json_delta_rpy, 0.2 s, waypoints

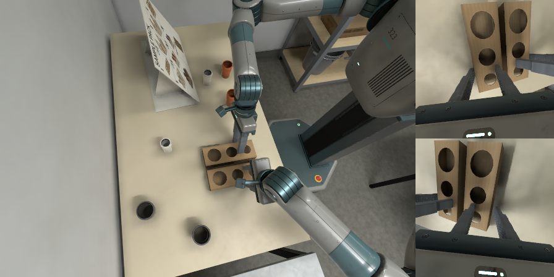R 558 101 39, -1 32 -95, 4 -95 -32, 50. L 551 229 43, 2 -30 -95, 4 -95 30, 53. Camera 765 365 779, -12 -38 -92, -99 15 6

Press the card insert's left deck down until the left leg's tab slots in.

{"right": {"position": {"x": 0.1, "y": 0.2, "z": -4.3}, "rotation": {"roll": -0.6, "pitch": 0.0, "yaw": 0.0}}, "left": {"position": {"x": 0.2, "y": -4.4, "z": -2.1}, "rotation": {"roll": -0.7, "pitch": 0.0, "yaw": -0.1}}}
